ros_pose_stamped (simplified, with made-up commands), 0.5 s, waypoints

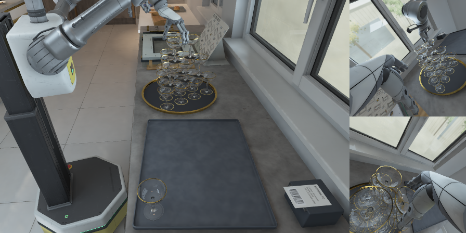R 624 -12 333, 2 -1 -100, 64 -77 2, 104, tips 9 -10 133, 25 110 136, 7 112 136, -11 112 131. L 517 348 384, 23 -21 -95, -71 63 -31, 104, tips 9 10 133, 25 -112 135, 6 -113 135, -11 -113 131. Base. Camera 250 -1123 704, 26 77 -58, 95 -32 0
right_pose: {position: {x: 0.6238, y: -0.0125, z: 0.3326}, orientation: {x: 0.940, y: 0.342, z: 0.006, w: 0.007}}
right_gripper: {position: 0.1037}
right_thumb: {thumb_x: 0.0088, thumb_y: -0.0095, thumb_z: 0.1332}
right_index: {index_x: 0.0245, index_y: 0.1104, index_z: 0.1355}
right_middle: {middle_x: 0.0068, middle_y: 0.1123, middle_z: 0.1356}
right_ring: {ring_x: -0.0108, ring_y: 0.1122, ring_z: 0.1314}
left_pose: {position: {x: 0.5170, y: 0.3478, z: 0.3844}, orientation: {x: -0.404, y: 0.901, z: -0.144, w: 0.063}}
left_gripper: {position: 0.1037}
left_thumb: {thumb_x: 0.0088, thumb_y: 0.0099, thumb_z: 0.1331}
left_index: {index_x: 0.0249, index_y: -0.1125, index_z: 0.1348}
left_middle: {middle_x: 0.0065, middle_y: -0.1126, middle_z: 0.1353}
left_ring: {ring_x: -0.0113, ring_y: -0.1132, ring_z: 0.1313}
base: {forward: 0.0000, left: 0.0000, turn_left: 0.000}

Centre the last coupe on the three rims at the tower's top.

right_pose: {position: {x: 0.6237, y: -0.0122, z: 0.3364}, orientation: {x: 0.939, y: 0.342, z: 0.006, w: 0.007}}
right_thumb: {thumb_x: 0.0087, thumb_y: -0.0099, thumb_z: 0.1332}
right_index: {index_x: 0.0244, index_y: 0.1122, index_z: 0.1355}
right_middle: {middle_x: 0.0068, middle_y: 0.1128, middle_z: 0.1356}
right_ring: {ring_x: -0.0108, ring_y: 0.1122, ring_z: 0.1313}
left_pose: {position: {x: 0.5168, y: 0.3481, z: 0.3843}, orientation: {x: -0.404, y: 0.901, z: -0.144, w: 0.064}}
left_middle: {middle_x: 0.0065, middle_y: -0.1125, middle_z: 0.1353}
base: {forward: 0.0000, left: -0.0001, turn_left: 0.000}
